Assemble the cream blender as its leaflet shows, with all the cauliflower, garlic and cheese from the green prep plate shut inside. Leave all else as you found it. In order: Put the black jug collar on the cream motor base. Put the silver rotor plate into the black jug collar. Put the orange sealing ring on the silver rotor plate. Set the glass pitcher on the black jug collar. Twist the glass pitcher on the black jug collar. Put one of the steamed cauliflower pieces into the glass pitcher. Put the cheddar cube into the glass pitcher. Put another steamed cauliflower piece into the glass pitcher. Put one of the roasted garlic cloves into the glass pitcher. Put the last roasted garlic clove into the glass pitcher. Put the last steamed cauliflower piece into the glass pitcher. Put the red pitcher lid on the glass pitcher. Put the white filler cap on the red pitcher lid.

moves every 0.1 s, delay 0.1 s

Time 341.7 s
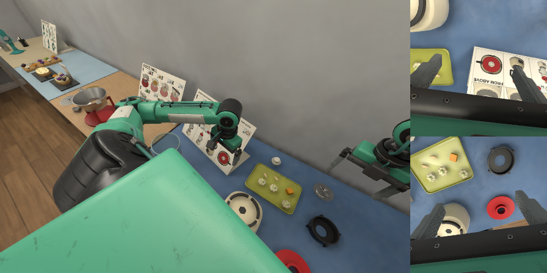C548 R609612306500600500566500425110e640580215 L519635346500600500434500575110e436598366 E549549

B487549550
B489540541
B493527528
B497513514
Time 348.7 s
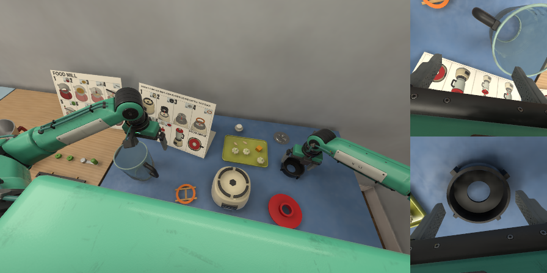C554 R611682339500600500593500465110e649592261 L447633336500600500402500519110e363597300 E512554

R500505498
R500504498
R500504499
R499505499
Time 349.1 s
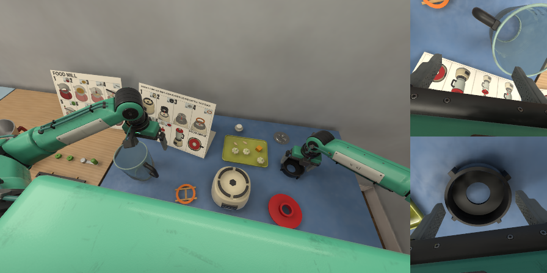C554 R611684339500600500594500465110e648593261 L447633336500600500402500519110e363597300 E512554

R500505499
R500505499
R500505500
R500505500
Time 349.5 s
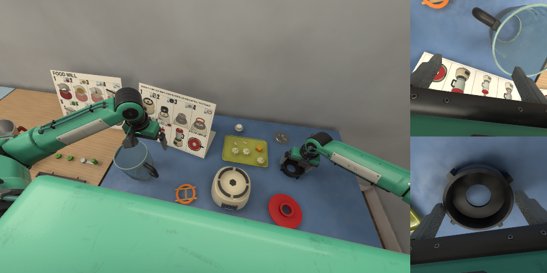C554 R611687339500600500594500465110e648595262 L447633336500600500402500519110e363597300 E512554

R500503500
R500502500
hold
hold
